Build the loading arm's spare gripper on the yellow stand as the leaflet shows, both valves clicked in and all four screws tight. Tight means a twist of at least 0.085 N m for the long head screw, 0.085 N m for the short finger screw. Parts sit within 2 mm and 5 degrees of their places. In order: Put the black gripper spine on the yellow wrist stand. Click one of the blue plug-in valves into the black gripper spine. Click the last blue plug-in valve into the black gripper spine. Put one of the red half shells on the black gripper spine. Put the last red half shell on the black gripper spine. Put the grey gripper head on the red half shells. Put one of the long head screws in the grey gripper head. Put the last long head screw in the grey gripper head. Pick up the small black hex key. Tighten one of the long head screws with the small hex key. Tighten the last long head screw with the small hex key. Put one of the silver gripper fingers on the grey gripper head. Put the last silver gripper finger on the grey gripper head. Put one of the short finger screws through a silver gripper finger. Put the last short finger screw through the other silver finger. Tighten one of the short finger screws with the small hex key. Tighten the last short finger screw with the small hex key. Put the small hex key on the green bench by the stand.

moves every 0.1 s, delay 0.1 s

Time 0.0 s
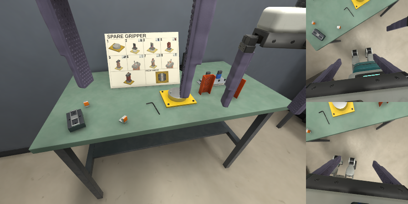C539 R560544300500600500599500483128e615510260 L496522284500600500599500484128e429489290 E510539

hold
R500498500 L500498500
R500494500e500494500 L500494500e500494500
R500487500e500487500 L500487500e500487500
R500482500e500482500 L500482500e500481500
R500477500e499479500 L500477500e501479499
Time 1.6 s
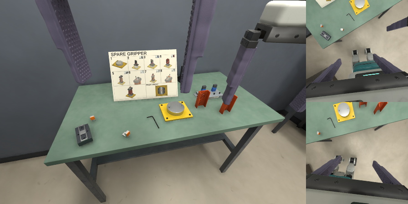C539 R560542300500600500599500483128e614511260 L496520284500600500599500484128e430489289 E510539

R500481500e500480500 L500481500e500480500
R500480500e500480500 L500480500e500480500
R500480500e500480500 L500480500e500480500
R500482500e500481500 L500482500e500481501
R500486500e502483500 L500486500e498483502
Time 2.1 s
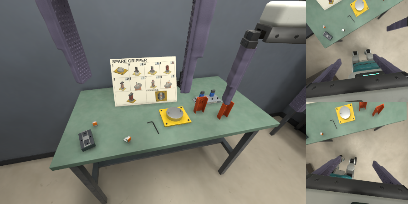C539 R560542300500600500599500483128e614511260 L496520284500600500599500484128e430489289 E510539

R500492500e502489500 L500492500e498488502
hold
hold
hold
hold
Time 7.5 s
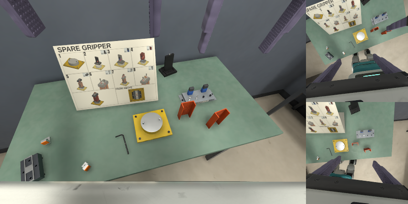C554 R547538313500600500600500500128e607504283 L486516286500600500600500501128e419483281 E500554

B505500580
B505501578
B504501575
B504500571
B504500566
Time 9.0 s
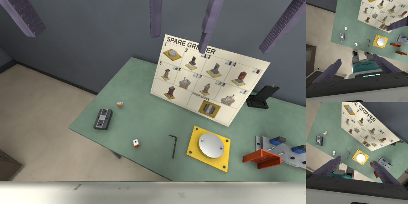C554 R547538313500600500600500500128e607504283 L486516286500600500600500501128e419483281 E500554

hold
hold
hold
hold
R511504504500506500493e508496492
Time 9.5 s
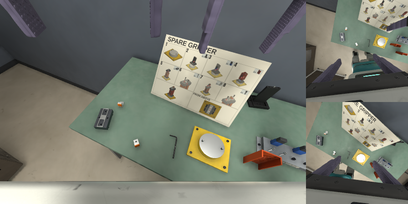C554 R547538312500600500600500500128e607504283 L486516286500600500600500501128e419483281 E500554

R523509508500512500481e517494483
R535512512500518500500e522492476
R542514516500523500469e522491473
R546515518500525500500e520494474
R547517518500525500486e518502480
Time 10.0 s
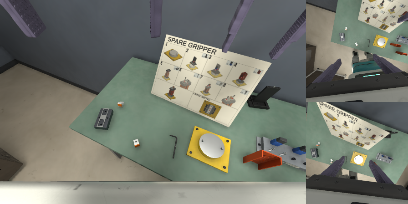C554 R563544319500600500595500470097e615501274 L486516286500600500600500501128e419483281 E500554

R548517517501526500500e517510485
R548518516501526500487e515513488
R548519515500525499500e513513489
R548518515500525499488e510510491
R548516515500526499500
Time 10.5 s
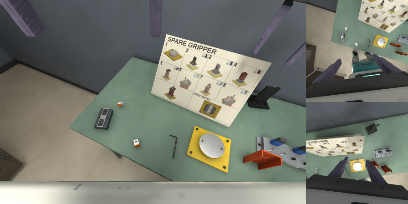C554 R589554328500600500570500429062e624506265 L486515286500600500600500501128e419483281 E500554

R549515516500526499487
R548517517501525499500
R547521517501525500496
R545527516501523500500
R541532515500521499500
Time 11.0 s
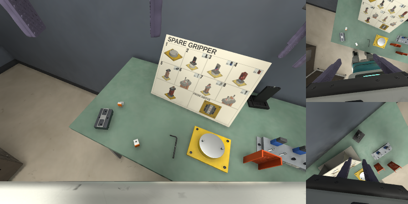C554 R615564337499600500529500404042e627511264 L486515286500600500600500501128e419483281 E500554

R535538513500519499500
R529542512501517499500
R528544513501516499500
R528542514501515499500
R523538512501512499500
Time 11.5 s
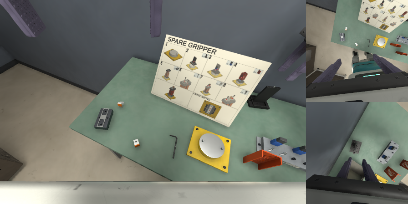C554 R633586344500600499495499400042e626519269 L486515286500600500600500501128e419483281 E500554

R517533508501509500500e493510511
R509525505501506500500e495507509
R504517503
R501509502
hold
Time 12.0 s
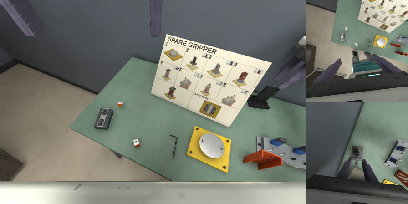C554 R640600347500600500482500402042e622524274 L486515286500600500600500501128e419483281 E500554

hold
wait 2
R500510499
R500520499
R500526499500499500500
R499527499
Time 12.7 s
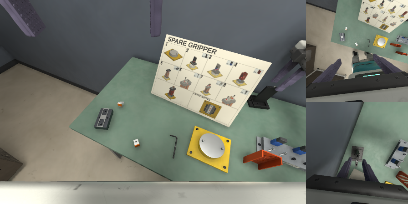C554 R640604347500600500483500402042e623526274 L486515286500600500600500501128e419483281 E500554

R499523499
R499516499
R499508500
hold
hold
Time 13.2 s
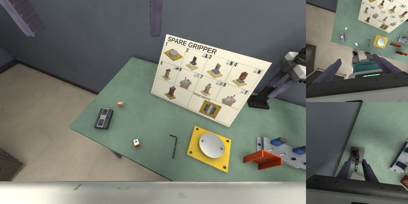C554 R640614346500600500484500401042e622531275 L486515286500600500600500501128e419483281 E500554

R500500500500499499460
R501500500500499499460
R501500500500500500460
R500500500500501500461
R499500500500500500500
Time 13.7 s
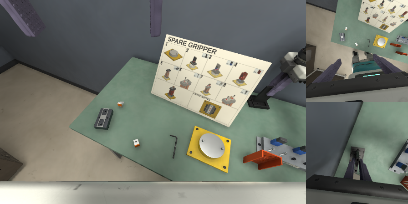C554 R640614346501600500484501401010e622531275 L486515286500600500600500501128e419483281 E500554

hold
R500498500
R500491500
R500483501
R499480501
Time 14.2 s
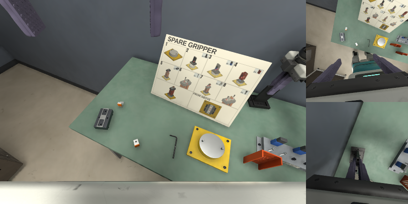C554 R640612346501600500484500401010e622530274 L486515286500600500600500501128e419483280 E500554

R499482500
R500489500
hold
hold
hold
R493495490 L493509501e489501497
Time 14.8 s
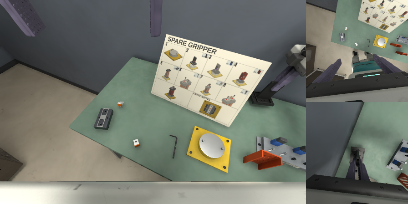C554 R640607346501600500484500401010e623527274 L486515286500600500600500501128e419483280 E500554

R487491479 L485518503e478502492
R481486467 L478527503e470502486
R477484459 L474533505e466503482
R475483455 L471537506e465512487
R475483454 L469538506e466521492
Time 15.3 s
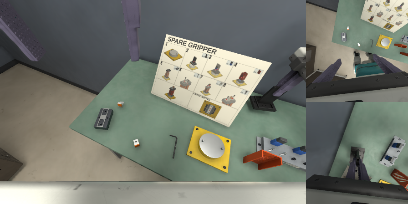C554 R632602333502600501484502401010e633524258 L477527288500600500600500501128e407484275 E500554

R475484454 L469538505e468525494
R474484454 L469537505e470526493
R473484455 L470536505e472526491
R471484459 L471536506e474526489
R465486476 L471536507e475526487
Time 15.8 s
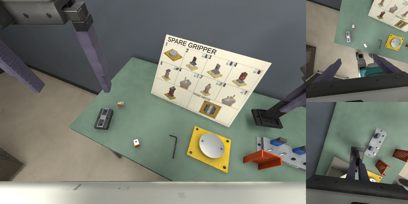C554 R618594309501600501484502401010e640528236 L461548291501600500600499501128e390497271 E500554

R457487496 L470535507e477525485
R451487509 L473531506
R449488513499500501500 L477526505
R450491515 L484519504
R450493516 L489513503
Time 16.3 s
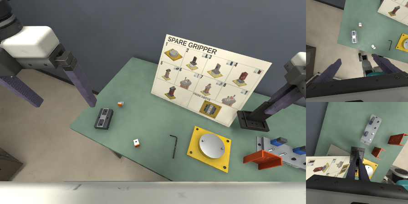C554 R595587305501600500484500401010e638524244 L446565294501600500600499501128e379510263 E500554

R450500516e481483541 L494507501
R450506516e478486541
R451510515e474489541 L500500500
R450511515
R450511515
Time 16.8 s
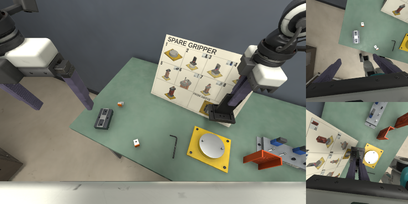C554 R568589314501600500484500401010e626516267 L443569295500600500600500500128e377513261 E500554

R450509514
R451509513
R452509513
R456508512e463500526
R461507511e466500521
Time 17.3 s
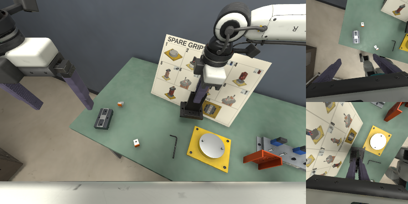C554 R541595321501600499484500401010e607515287 L443569295500600500600500501128e377513261 E500554

R472506508e475501514
R482503505
R492501503
R497499501
hold
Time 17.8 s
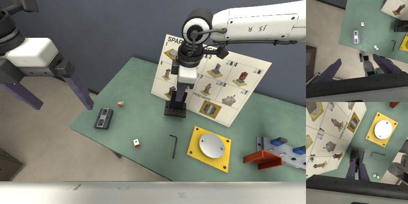C554 R527598325500600500484500401010e594516294 L443569295500600500600500501128e377513261 E500554

hold
B500500496
B498500486
B496500472
B494500458
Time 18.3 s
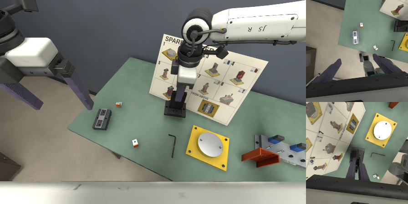C554 R527598325500600500484500401010e594516295 L443569295500600500600500501128e376513260 E500554

R502498500 L502500500 B492500446
B491501436
R501499499 B491501431
R500499499 B490501429
B490500430
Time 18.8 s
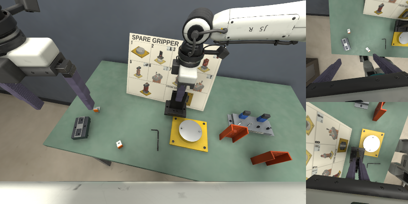C554 R527598325500600500484500401010e592516297 L444569295500600500600500501128e376513259 E500554

B491500433
B492501441
B493501452
B495500464
L499500499 B497500478
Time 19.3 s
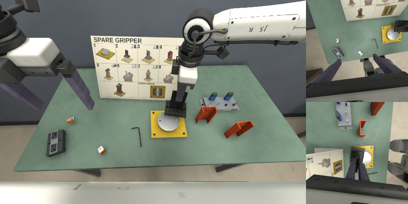C554 R527598325500600500484500401010e594516295 L443569295500600500600500501128e376513260 E500554

R499499501
L498500500
hold
hold
hold
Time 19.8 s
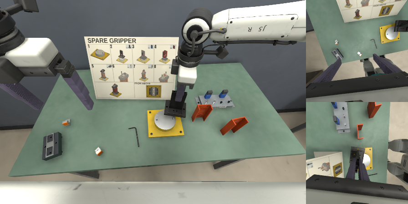C554 R527598325500600500484500401010e595516294 L443569295500600500600500501128e377513261 E500554

R494498495500496500500
R487498490500492500500
R479498485500488500500
R476498482500487500500
R480501484500489500500
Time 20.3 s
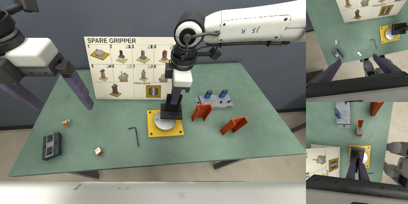C554 R521598320500600500497500400010e591516295 L443569295500600500600500501128e377513261 E500554

R486505489500492500500
R493508494
R498508498500498500500
R499505500
hold
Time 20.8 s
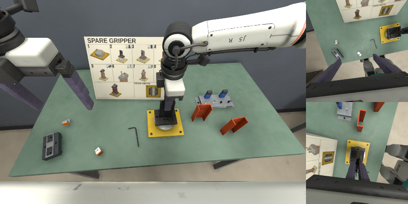C554 R516602316501600500508500400010e587517297 L443569295500600500600500501128e377513261 E500554

R500499500
hold
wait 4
R500499500499501500500
R500501500
R500503499
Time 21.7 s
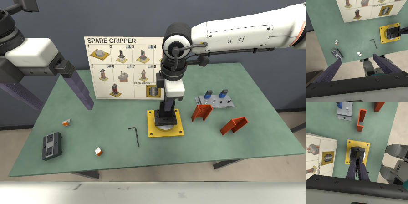C554 R516602316501600500507500400010e586518297 L443569295500600500600500501128e377513261 E500554

R501504500
R501504500
R500504500
R500504500
R500504500
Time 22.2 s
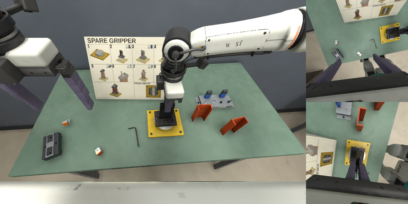C554 R516605316500600500507499400010e586519298 L443569295500600500600500501128e377513261 E500554

R500503500
R500503500
R500499500
hold
hold
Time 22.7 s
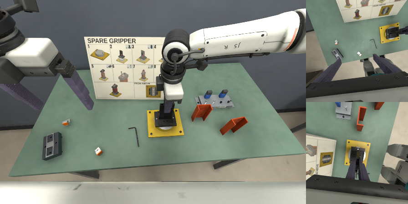C554 R516606316501600500507500400010e586520298 L443569295500600500600500501128e377513261 E500554

hold
hold
hold
R500500500500500500516
hold
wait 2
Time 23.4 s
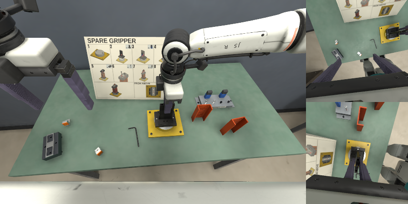C554 R516606316501600500507500400025e586520298 L443569295500600500600500501128e377513261 E500554

hold
hold
R500489501
R500477501
R503467502500502500500
R509464504500506500505
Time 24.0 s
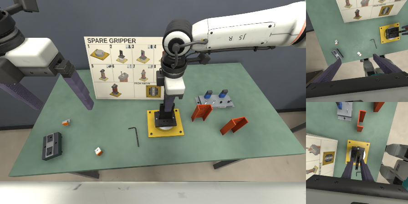C554 R516599316501600500507500400026e587517297 L443569295500600500600500501128e377513261 E500554

R521475511500516500500
R532489518500526500509
R539501523500530499500
R540507525500530499510
R541513525500531500500e519504491
